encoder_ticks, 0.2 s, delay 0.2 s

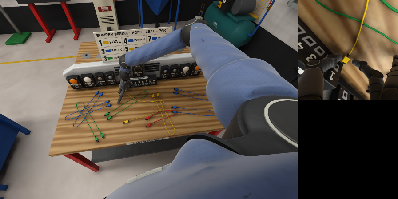R joints 80 35 -114 84 -48 -17 16, 871 -245 886, 27 1 -96, -50 85 -13, 82, tips 0 -30 177, 15 126 155, -15 23 178. Torso joints 942. Base. Head -30 53. Camera 117 -42 1750, 52 -31 -80, -51 -86 0
2961,2451,749,3008,1499,1858,2227,82,0,-30,177,15,126,155,-15,23,178,942,0,0,2048,1701,2646

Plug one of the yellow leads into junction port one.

2958,2451,753,2985,1502,1902,2203,76,0,-23,179,15,126,155,-15,23,178,941,0,0,2048,1702,2646
